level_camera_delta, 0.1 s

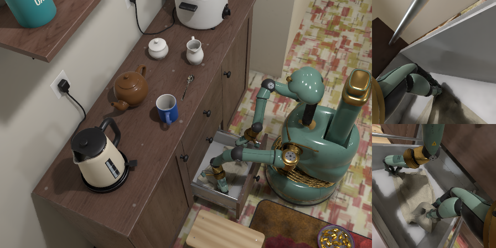R 134 1816 991, 18 97 -17, -96 21 17, 0, tips 12 34 106, 17 41 105, 2 39 106. L 12 1946 803, -5 99 -9, -51 5 86, 0, tips 12 -32 106, 16 -41 105, 4 -38 106. Camera 2068, -8 84 54, 100 10 0

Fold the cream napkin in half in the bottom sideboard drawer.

Rt502515495i499491496m501495497 L499501500499500497500t502485495i500508497m500504498
